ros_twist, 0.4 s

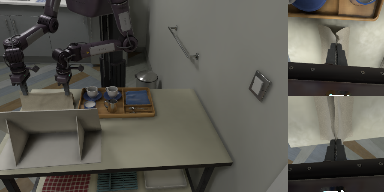R 500 -5 95, 3 3 -100, 70 71 4, 2. L 347 144 95, 3 2 -100, 70 71 4, 2. Base. Camera 803 1020 758, -64 -50 -58, -65 76 7

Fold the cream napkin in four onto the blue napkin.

right_twist: {linear: {x: 0.013, y: 0.012, z: 0.053}, angular: {x: 0.03, y: -0.03, z: 0.00}}
right_gripper: {position: 0.004}
left_twist: {linear: {x: 0.011, y: 0.011, z: 0.053}, angular: {x: 0.04, y: -0.04, z: 0.00}}
left_gripper: {position: 0.000}
cmd_vel: {linear: {x: 0.000, y: 0.000}, angular: {z: 0.000}}
